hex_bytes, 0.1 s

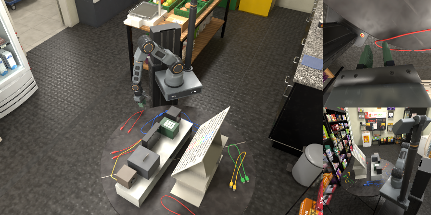R -134 1477 1475, 22 97 -11, -44 0 -90, 27. Base. Camera 1535, 1 72 70, 100 -1 0

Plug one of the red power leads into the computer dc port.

83086F7C57A28598B3B58800800800
